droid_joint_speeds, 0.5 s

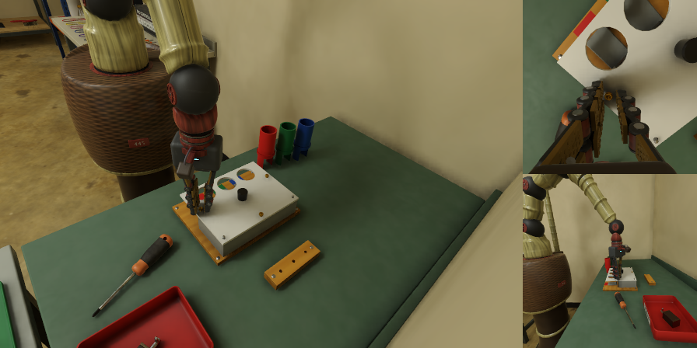R joints -11 21 38 89 0 32 -142, 570 106 89, -1 0 -100, 45 89 -1, 15. Torso joints 300. Base. Camera 1033 8 581, -68 36 -64, 40 91 9

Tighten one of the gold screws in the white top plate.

[0.00, 0.01, 0.01, 0.00, 0.00, -0.02, 0.00, 0.94, 0.000, 0.000, 0.000, 0.000]
